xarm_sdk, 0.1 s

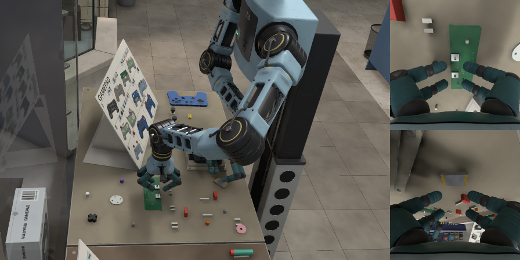R 164 185 34, 38 33 -86, -66 76 0, 38, tips 19 -27 111, 19 27 111, -19 27 111, -19 -27 111. L 362 216 23, 0 0 -100, 100 0 0, 23, tips 19 20 110, 19 -20 110, -19 -20 110, -19 20 110. Base. Camera 520 1326 1069, -18 -79 -58, -98 13 12
right.set_servo_cartesian([163.8, 185.5, 34.5, 179.9, 30.1, -139.1])
right.set_gripper_position(285)
right.move_thumb(18.6, -27.1, 111.4)
right.move_index(18.6, 26.6, 111.0)
right.move_middle(-18.6, 26.6, 110.9)
right.move_ring(-18.6, -27.0, 111.4)
left.set_servo_cartesian([362.1, 215.5, 22.9, -179.9, 0.0, 89.7])
left.set_gripper_position(178)
left.move_thumb(18.6, 19.7, 109.6)
left.move_index(18.6, -19.9, 109.6)
left.move_middle(-18.6, -19.6, 109.5)
left.move_ring(-18.6, 19.7, 109.5)
base.move(0.0, 0.0, 0.0)

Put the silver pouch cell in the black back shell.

right.set_servo_cartesian([164.7, 184.4, 34.0, 179.9, 30.2, -139.1])
right.set_gripper_position(286)
right.move_thumb(18.6, -27.4, 111.4)
right.move_index(18.6, 26.9, 111.0)
right.move_middle(-18.6, 27.1, 111.0)
right.move_ring(-18.6, -26.5, 111.0)
left.set_servo_cartesian([361.9, 213.4, 23.3, -179.9, 0.0, 89.8])
left.move_thumb(18.6, 19.7, 109.5)
left.move_index(18.6, -19.5, 109.5)
left.move_middle(-18.6, -19.7, 109.4)
left.move_ring(-18.6, 19.7, 109.4)
